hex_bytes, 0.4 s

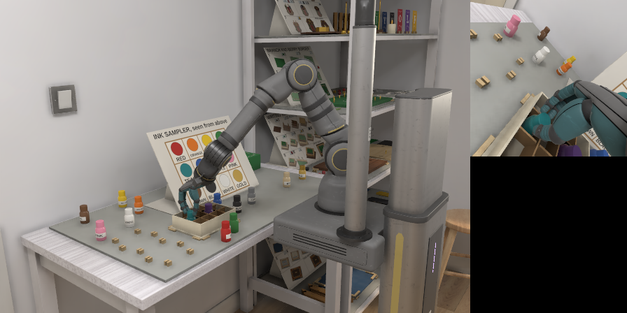R -144 485 1243, 0 100 0, -78 0 63, 20, tips 12 22 105, 18 54 105, 3 55 105. Base. Camera 559, -1 25 97, 100 2 0

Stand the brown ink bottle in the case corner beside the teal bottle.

8027FE74880080080091A7FF7A98018008577FF80084F7FF800800800
